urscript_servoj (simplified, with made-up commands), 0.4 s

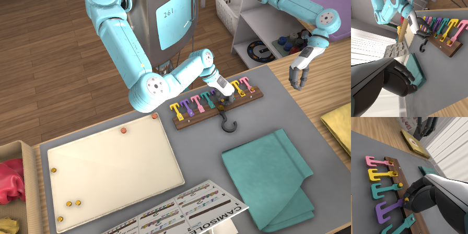R joints 74 25 -110 113 20 -77 100, 416 -55 29, 0 0 -100, 99 12 0, 7, tips 15 36 125, 24 58 125, 6 58 125. L joints 65 15 -38 50 86 -73 -106, 634 96 147, 44 -26 -86, 34 93 -10, 10, tips 15 -34 124, 21 -59 125, 4 -59 125. Torso joints 319. Base. Camera 651 -587 880, -34 35 -87, 77 63 -5
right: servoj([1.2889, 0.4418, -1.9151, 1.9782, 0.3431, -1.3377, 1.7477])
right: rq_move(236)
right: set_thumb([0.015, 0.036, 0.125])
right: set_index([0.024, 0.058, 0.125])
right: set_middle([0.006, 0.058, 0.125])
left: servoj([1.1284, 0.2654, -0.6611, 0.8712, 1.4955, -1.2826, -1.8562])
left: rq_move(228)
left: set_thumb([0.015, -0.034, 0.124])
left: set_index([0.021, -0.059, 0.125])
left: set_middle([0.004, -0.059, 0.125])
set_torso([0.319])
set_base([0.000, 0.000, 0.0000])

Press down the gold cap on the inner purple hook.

right: servoj([1.2916, 0.4435, -1.9125, 1.9842, 0.3447, -1.3423, 1.7464])
right: rq_move(255)
right: set_thumb([0.017, 0.052, 0.119])
right: set_index([0.022, 0.049, 0.122])
right: set_middle([0.006, 0.051, 0.122])
left: servoj([1.1279, 0.2660, -0.6611, 0.8730, 1.4954, -1.2825, -1.8553])
left: rq_move(227)
